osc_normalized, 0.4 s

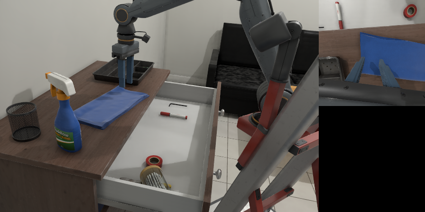R 523 410 217, 0 1 -100, -54 84 1, 46. Camera -404 830 628, 75 -48 -45, -52 -85 5

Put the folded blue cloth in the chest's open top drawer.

[0.014, -0.044, -0.253, 0.000, 0.000, 0.000, 0.29]
